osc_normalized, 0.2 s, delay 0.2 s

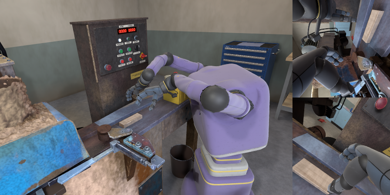R 613 2 1012, 9 9 -99, 71 -70 0, 70, tips 17 -2 106, 26 83 107, 7 83 107. L 546 200 1076, 53 53 -66, -78 62 -13, 66, tips 17 1 106, 26 -81 107, 7 -81 107. Camera 529 1010 1496, 1 -91 -42, -100 2 -5

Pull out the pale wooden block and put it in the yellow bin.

[0.026, 0.052, -0.063, 0.000, 0.000, 0.000, -0.69, 0.000, 0.000, 0.000, 0.000, 0.000, 0.000, 0.000, 0.000, 0.000, -0.001, 0.088, 0.018, 0.000, 0.000, 0.000, -0.61, 0.000, 0.000, 0.000, 0.000, 0.000, 0.000, 0.000, 0.000, 0.000]
